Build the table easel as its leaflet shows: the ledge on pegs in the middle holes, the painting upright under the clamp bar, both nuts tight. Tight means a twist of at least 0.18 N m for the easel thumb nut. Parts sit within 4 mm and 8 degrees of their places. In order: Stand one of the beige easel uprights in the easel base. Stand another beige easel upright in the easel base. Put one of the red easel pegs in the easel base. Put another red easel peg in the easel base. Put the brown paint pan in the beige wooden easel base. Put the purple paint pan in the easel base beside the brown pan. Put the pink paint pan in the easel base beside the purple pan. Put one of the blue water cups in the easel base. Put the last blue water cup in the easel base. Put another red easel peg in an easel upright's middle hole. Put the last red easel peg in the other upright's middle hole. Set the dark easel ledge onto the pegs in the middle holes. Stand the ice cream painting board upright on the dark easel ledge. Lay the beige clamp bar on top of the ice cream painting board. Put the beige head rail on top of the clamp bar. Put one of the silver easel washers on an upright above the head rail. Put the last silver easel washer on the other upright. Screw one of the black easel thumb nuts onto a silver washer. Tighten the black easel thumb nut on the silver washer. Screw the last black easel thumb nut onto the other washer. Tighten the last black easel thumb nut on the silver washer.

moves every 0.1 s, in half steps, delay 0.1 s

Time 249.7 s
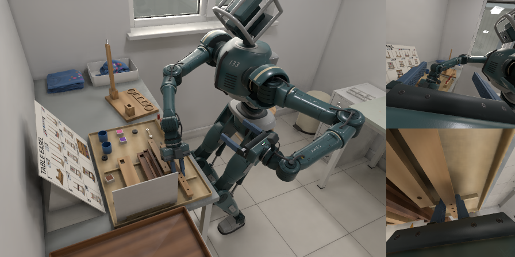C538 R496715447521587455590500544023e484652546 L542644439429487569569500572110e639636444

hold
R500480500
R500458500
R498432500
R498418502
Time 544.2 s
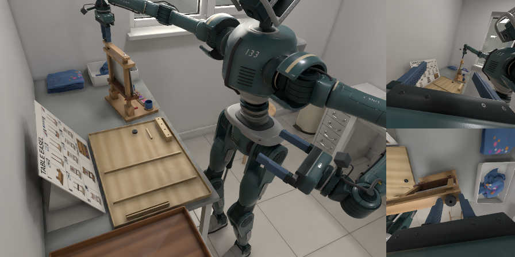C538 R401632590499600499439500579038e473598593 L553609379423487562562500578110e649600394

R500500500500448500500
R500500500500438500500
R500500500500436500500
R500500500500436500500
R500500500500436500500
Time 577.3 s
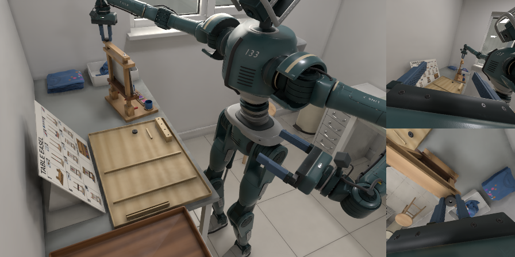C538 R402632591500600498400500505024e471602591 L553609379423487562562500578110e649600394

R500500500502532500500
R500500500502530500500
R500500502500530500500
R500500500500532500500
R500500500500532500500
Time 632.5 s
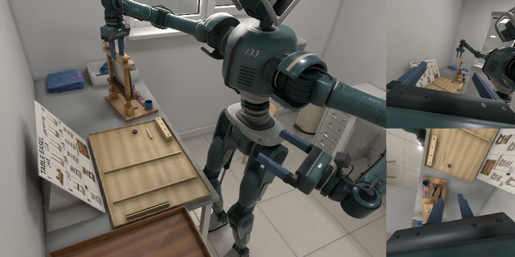C538 R428625531500600499447499415034e467600586 L553609379422487562562500578110e649601394

B493521500
B490527500
B489529500
B490528500
B492524500
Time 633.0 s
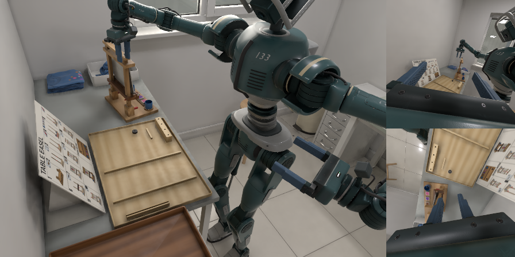C538 R438625522500600499447499415034e478600577 L563609371423486562562500578110e660601385

B494517500
hold
hold
hold
hold
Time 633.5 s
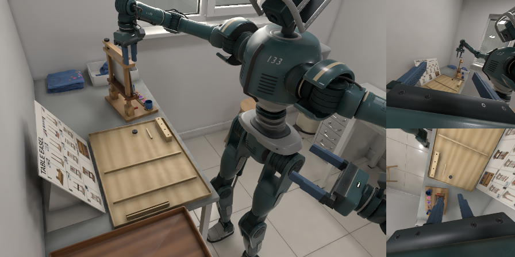C538 R443625519500600499447499415034e482600574 L568609367423487562562500578110e664601382

hold
hold
hold
hold
hold
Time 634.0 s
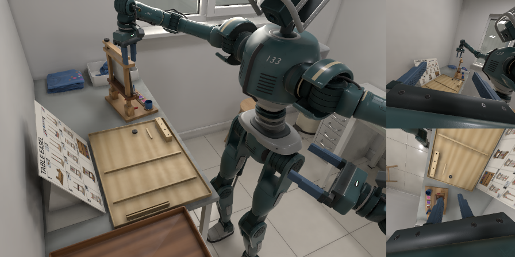C538 R442625519500600499447500415034e482600574 L567609367423487562562500578110e664601382

R500508500500492500500
R500520500500484500500
R500532500500476500500
R500536498500470500500
R502540498500466500500
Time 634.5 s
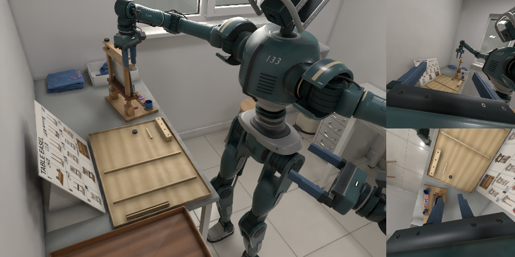C538 R442630519501600499459500409034e483602575 L567609367423487562562500578110e664601382

R500542500500466500500
R500542500500468500500
R500542500500468500500
R502542498500466500500
R502542500500466500500
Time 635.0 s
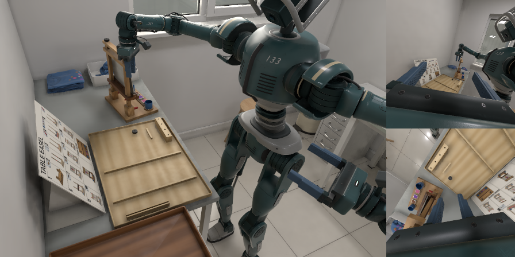C538 R442641519501600500488500401034e484604577 L567609367423487562562500578110e664601382

R500542500500466500500
R500542500500468500500
R500540498500468500500
R500540500500466500500
R502540500498466500500
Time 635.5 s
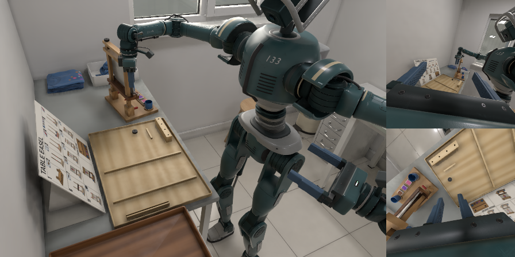C538 R442651518501600500515500401034e485606578 L567609367423487562562500578110e664601382

R504544502498468500500
R502558502500472502500
R500574502500476502500
R500586500500486500500
R498592502
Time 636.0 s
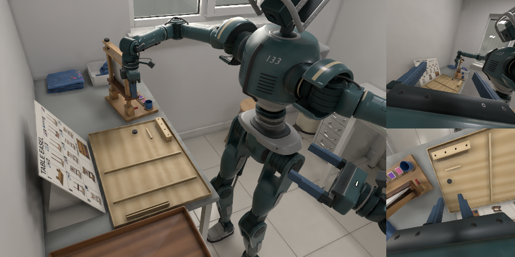C538 R442668519501600500543500410034e486610578 L567609367423487562562500578110e664601382

R496594504
R496594504
R496592504e494522486
R496590504
R498578504
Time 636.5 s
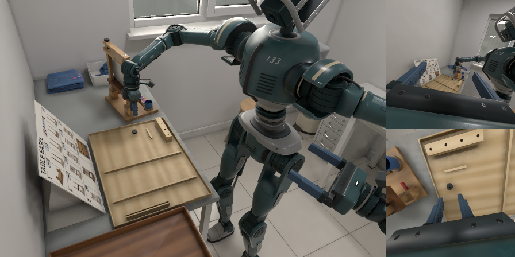C538 R441690519501600500544500410034e485616576 L567609367422487562562500578110e664601382

R500568504
R500550502
R500536502
R500524500
R500520500
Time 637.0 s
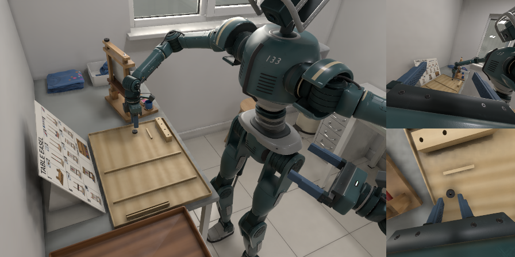C538 R441707520501600500544500410034e484622572 L567609367422487562562500578110e664601382

R500518498
R498516498
R498516498
R500516500
R500510500
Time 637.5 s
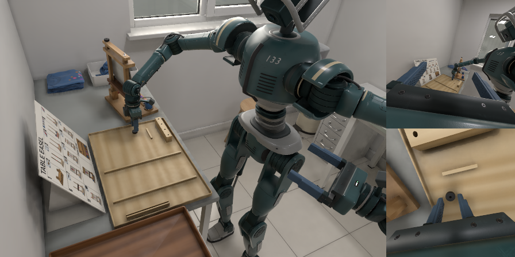C538 R441711520501600500544500410034e484624571 L567609367423487562562500578110e664601382

hold
hold
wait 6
R500504500
R498508502
R498510502
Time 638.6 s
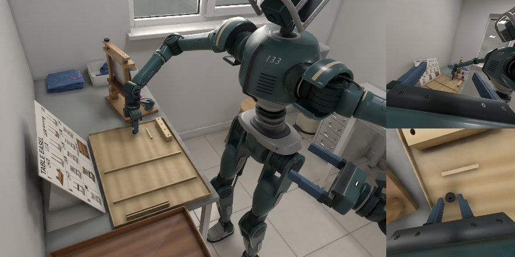C538 R441712520501600500544500410034e484624571 L567609367423487562562500578110e664601382

R500510500
R500512500
R500512500
R500510500
R500510500
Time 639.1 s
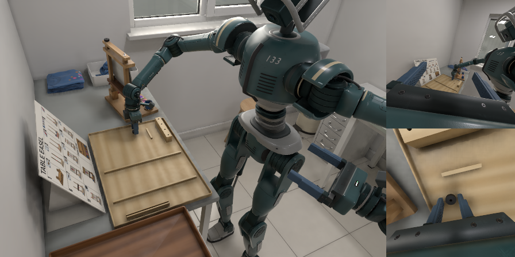C538 R440715520501600500544500410034e484626570 L567609367423487562562500578110e664601382

R500508500
hold
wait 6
R498500500
hold
R498502500
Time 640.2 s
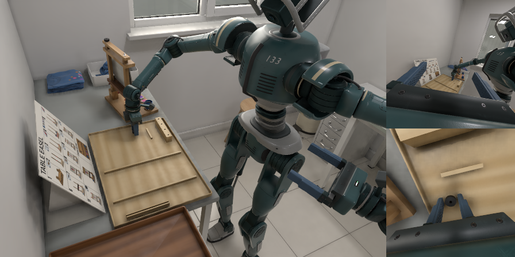C538 R440717520501600500544500410034e484626569 L567609367423487562562500578110e664601382

hold
hold
hold
R500500498500500500466
hold
hold
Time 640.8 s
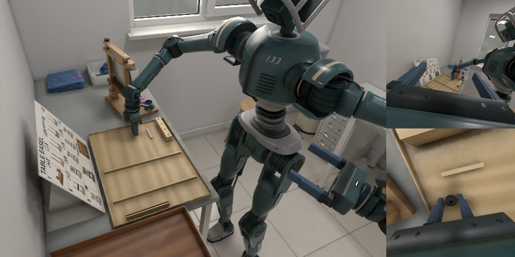C538 R440717520501600500544500410025e484627569 L567609367423487562562500578110e664601382

hold
hold
hold
R500478500
R500454500
R500426498
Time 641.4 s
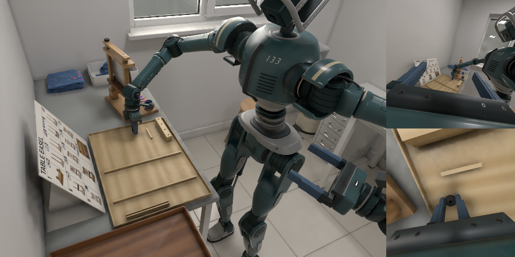C538 R440714520501600500544500410024e484626569 L567609367423487562562500578110e664601382

R502410496
R502404498
R500404500
R498406498
R498404496
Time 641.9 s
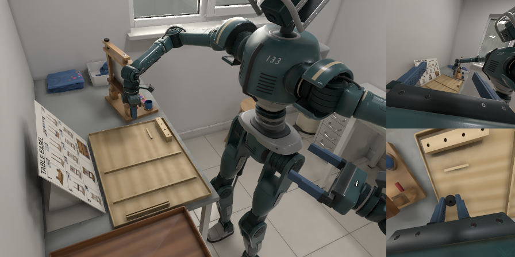C538 R440688519500600500544500410024e485615576 L567609367423487562562500578110e664601382

R500404496
R502402498500498500500
R502402504500496500500
R500400508500494498500
R496402512500494498500e500470506
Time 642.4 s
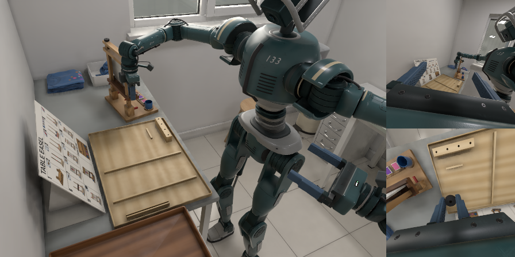C538 R440665519500600500545500411024e486610578 L567609367423487562562500578110e664601382

R496406514500492500500
R498406514502490500500
R498406514502490500500
R496408520500492498500
R492412530500492498500
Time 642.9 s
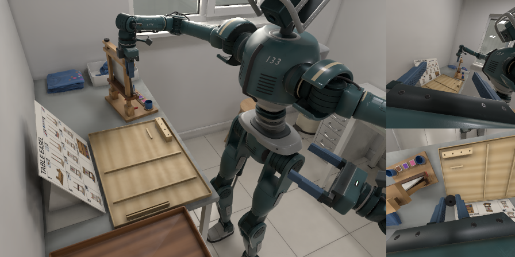C538 R439637524501600500553500415024e486603579 L567609367423487562562500578110e664601382

R484426550500490500500
R474444570500490500500
R468466586500492500500
R468484590500494500500
R470498582502496500500
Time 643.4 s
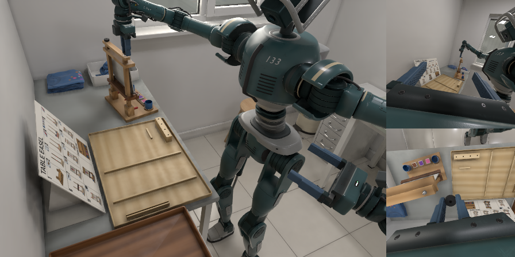C538 R433624542501600500559499419024e488600582 L567609367423487562562500578110e664601382

R474502568502496502500
R482502550
R488502536500498500500
R492504518
R496508506
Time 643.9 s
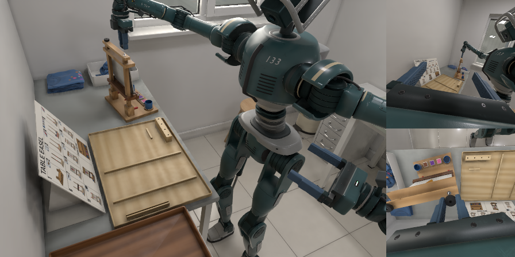C538 R428624554501600500561499421024e490600584 L567609367423487562562500578110e664601382

R500512500
R502512500
R502512500
R502510500
R500508500
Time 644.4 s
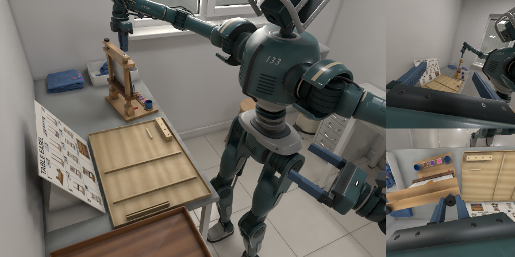C538 R428627554501600500561499421024e491600585 L567609367423487562562500578110e664601382

R500506500
R500506500
R500506500
R500504500
R500504500
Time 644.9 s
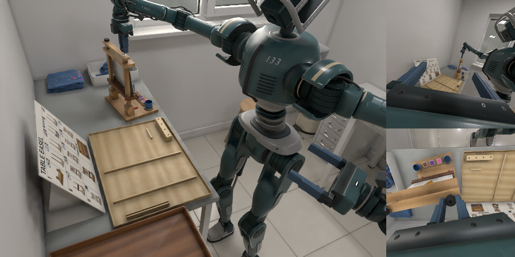C538 R428629554501600500561499421024e492600585 L567609367423487562562500578110e664601382

hold
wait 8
R500502500
R498504500
hold
R500504500
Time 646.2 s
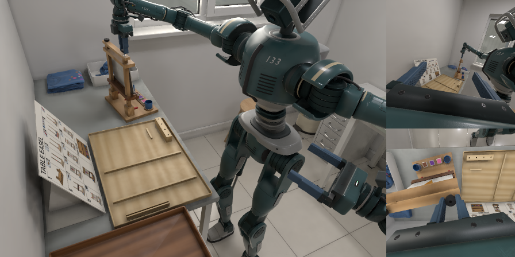C538 R428630554501600500561499421024e492600585 L567609367423487562562500578110e664601382

hold
hold
R500502500
hold
R500502500
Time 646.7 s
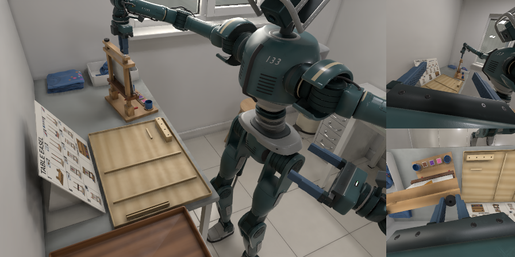C538 R428630554501600500561499421024e492600585 L567609367423487562562500578110e664601382

R500502500
R500504500
hold
R500502500
R500502500
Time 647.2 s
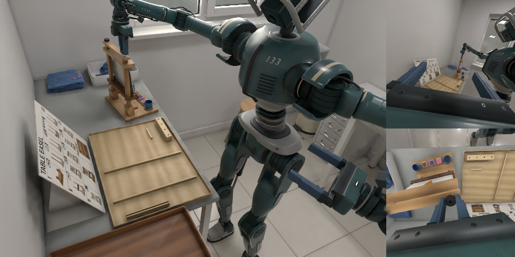C538 R428631554501600500561499421024e492601586 L567609367423487562562500578110e664601382

R500504500
hold
hold
R500500500
hold
hold
R500502500
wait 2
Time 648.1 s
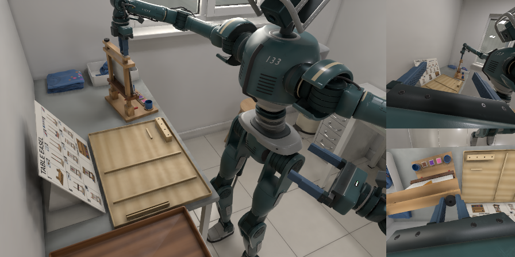C538 R428632554501600500561499421024e492601586 L568609367423487562562500578110e664601382

R500504500
hold
R500500500
hold
hold
hold
hold
hold
R500500500500500500506
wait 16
R500500500500506500500
R500500500500520500500
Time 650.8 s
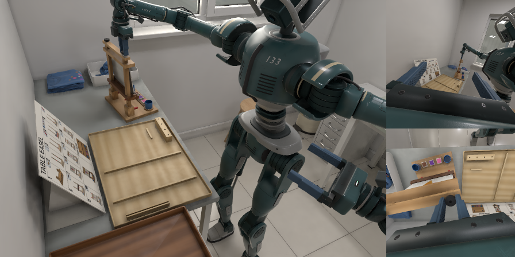C538 R428632554501600500561499421024e492601586 L567609367423487562562500578110e664601382

R500500500500528500500
R500500500500532500500
R500500500500532500500
R500500500500532500500
R500500500500532500500
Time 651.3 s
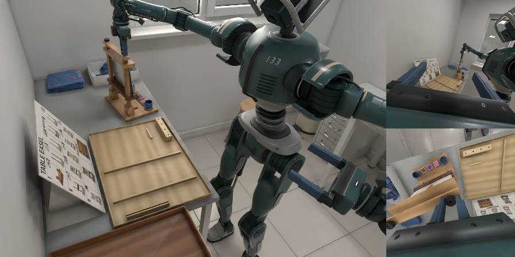C538 R428632554501600500538499408024e492601586 L567609367423487562562500578110e664601382

R500500500500532500500
R500500500500532500500
R500500500500532500500
R500500500500532500500
R500500500500530500500
